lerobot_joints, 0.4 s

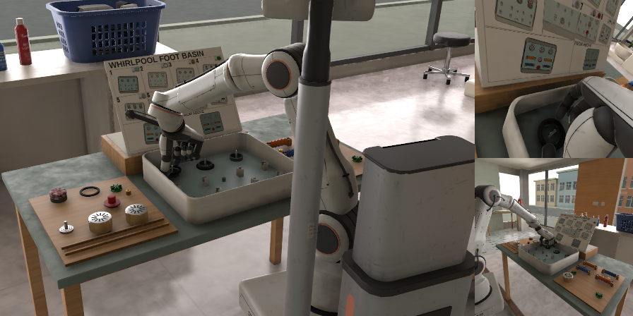R joints -30 18 102 -60 57 85, 649 219 28, 9 11 -99, 76 -64 0, 29, tips 23 32 158, 24 101 157, 9 63 91, -15 60 82, -31 58 74. Torso joints 347. Base. Camera -795 582 754, 84 -34 -42, -36 -93 2
{"j1.pos": -30.0, "j2.pos": 17.6, "j3.pos": 102.2, "j4.pos": -59.7, "j5.pos": 56.6, "j6.pos": 84.8, "grip.pos": 21, "thumb_x.pos": 22.8, "thumb_y.pos": 31.5, "thumb_z.pos": 157.7, "index_x.pos": 23.5, "index_y.pos": 101.0, "index_z.pos": 157.2, "middle_x.pos": 8.8, "middle_y.pos": 63.2, "middle_z.pos": 91.5, "ring_x.pos": -14.6, "ring_y.pos": 59.7, "ring_z.pos": 81.8, "little_x.pos": -30.7, "little_y.pos": 58.4, "little_z.pos": 74.5, "t1.pos": 346.9, "forward.pos": 0.0, "left.pos": 0.0, "turn_left.pos": 0.0}

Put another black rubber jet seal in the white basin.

{"j1.pos": -30.0, "j2.pos": 18.4, "j3.pos": 103.0, "j4.pos": -60.3, "j5.pos": 55.2, "j6.pos": 86.8, "grip.pos": 10, "thumb_x.pos": 21.8, "thumb_y.pos": 35.5, "thumb_z.pos": 155.8, "index_x.pos": 24.0, "index_y.pos": 98.0, "index_z.pos": 156.1, "middle_x.pos": 8.8, "middle_y.pos": 62.8, "middle_z.pos": 92.1, "ring_x.pos": -14.9, "ring_y.pos": 60.2, "ring_z.pos": 81.5, "little_x.pos": -30.0, "little_y.pos": 58.4, "little_z.pos": 74.5, "t1.pos": 347.0, "forward.pos": 0.0, "left.pos": 0.0, "turn_left.pos": 0.0}
